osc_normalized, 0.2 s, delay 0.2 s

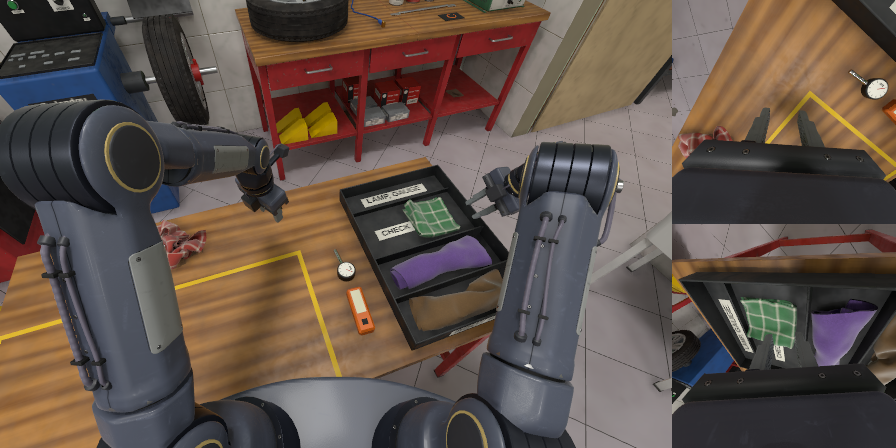R 598 -372 117, 20 40 -89, -89 -31 -34, 30. L 548 161 162, 20 -2 -98, -61 -79 -11, 40. Base. Head 0 52. Camera 49 -1 756, 61 0 -79, 0 -100 0

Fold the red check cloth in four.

[0.000, 0.000, 0.000, 0.000, 0.000, 0.000, 0.45, 0.002, 0.263, -0.006, -0.002, 0.022, 0.083, 0.27, 0.000, 0.000, 0.000, 0.000, 0.000]
